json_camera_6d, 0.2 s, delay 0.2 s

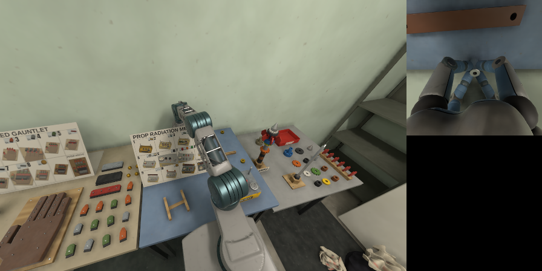R -169 -6 1013, -9 58 81, -87 -45 22, 15, tips 0 -17 157, 18 0 157, 0 17 157, -16 0 157. Base. Camera 724, 0 -74 -68
{"arm": {"position": [-0.169, -0.006, 1.013], "rotation": [-0.491, 0.680, -0.544, -0.866, -0.448, 0.222], "gripper": 0.015, "thumb": [0.000, -0.017, 0.157], "index": [0.018, 0.000, 0.157], "middle": [0.000, 0.017, 0.157], "ring": [-0.016, 0.000, 0.157]}, "base": [0.000, 0.000, 0.000]}

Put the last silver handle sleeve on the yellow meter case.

{"arm": {"position": [-0.169, -0.026, 0.992], "rotation": [-0.491, 0.681, -0.543, -0.866, -0.448, 0.222], "gripper": 0.000, "thumb": [0.000, -0.003, 0.150], "index": [-0.004, 0.000, 0.145], "middle": [0.000, -0.005, 0.145], "ring": [0.004, 0.000, 0.145]}, "base": [0.000, 0.000, 0.000]}
